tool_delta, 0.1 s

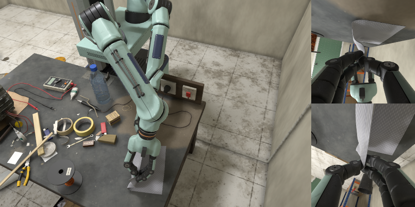R -102 801 352, -24 89 -39, 97 22 -10, 0, tips 0 -4 175, 15 5 178, -15 4 179. L -80 807 528, -14 37 -92, 98 21 -6, 0, tips 0 0 174, 15 -8 179, -15 -7 179. Camera 1305, -3 75 66, 100 4 0

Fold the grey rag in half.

R502518505512495495500t500526484i500478488m500476486 L505517502497502478500t500475484i500525487m500526486
